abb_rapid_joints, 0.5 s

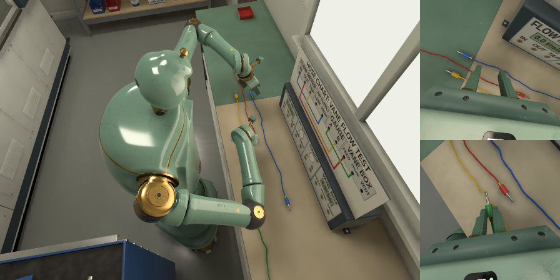R joints 71 5 -88 105 75 -82 47, 358 152 879, 11 49 -87, 97 -24 -1, 14. L joints 117 85 -115 136 90 -94 108, 411 383 969, 39 18 -91, 42 -91 0, 38. Torso joints 304. Base. Camera 284 -442 1813, -8 53 -84, 100 4 -8
T_ROB_R: MoveAbsJ [70.6,4.6,-87.6,105.2,75.1,-81.8,46.9], vmax, fine, tool0;
T_ROB_R: g_MoveTo 14.3;
T_ROB_L: MoveAbsJ [117.3,85.0,-115.5,136.1,89.6,-94.0,107.7], vmax, fine, tool0;
T_ROB_L: g_MoveTo 38.1;
Set_torso [304.4];
Set_base [0.0,0.0,0.0];

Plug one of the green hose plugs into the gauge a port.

T_ROB_R: MoveAbsJ [72.6,8.2,-85.5,106.4,71.7,-89.2,69.0], vmax, fine, tool0;
T_ROB_R: g_MoveTo 0.0;
Set_base [0.2,-0.1,0.0];
